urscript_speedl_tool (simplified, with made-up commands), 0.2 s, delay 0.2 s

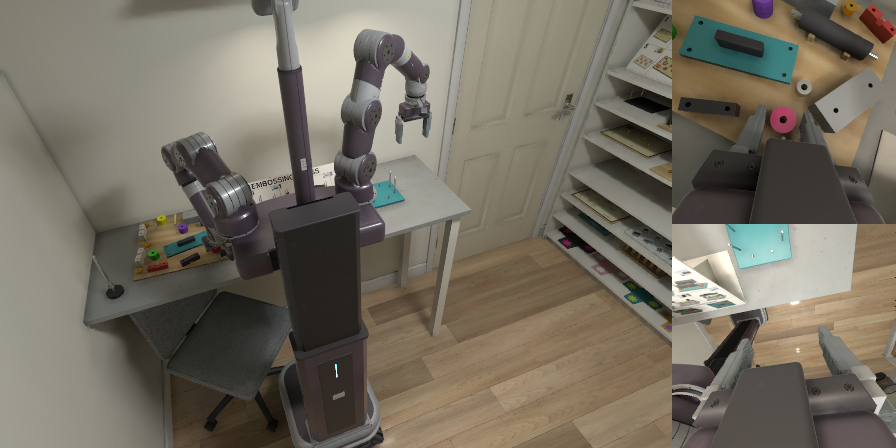R 233 707 1296, 0 100 0, 94 0 34, 94. L -524 1054 1146, -37 77 53, 82 0 57, 50. Base. Camera 1094, -3 65 76, 100 5 0

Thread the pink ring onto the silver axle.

right: speedl(in_tool([0.000, 0.000, 0.000, 0.00, 0.00, 0.00]), a=5)
right: rq_move(0)
left: speedl(in_tool([-0.013, 0.000, 0.016, 0.00, 0.00, 0.00]), a=5)
left: rq_move(120)
set_base([0.000, 0.000, 0.00])
